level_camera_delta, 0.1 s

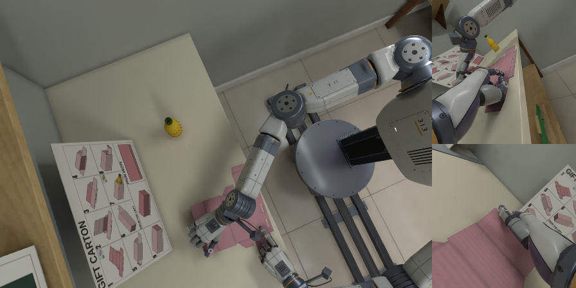R -32 974 -147, -17 98 -14, -75 -22 -62, 0, tips 64 96 80, 23 80 105, 5 84 111, -13 78 106, -32 69 91. L 184 1006 -194, -23 93 30, 56 37 -74, 0, tips 32 -79 93, 29 -113 120, 5 -40 64, -10 -37 59, -22 -37 55. Camera 989, 0 99 16, 100 0 0

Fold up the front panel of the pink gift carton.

R521488508500500500500t500500500i500500500m500500500r500499500l500500500 L500507502499500499500t501501502i500505502m500500500r500500500l500500501
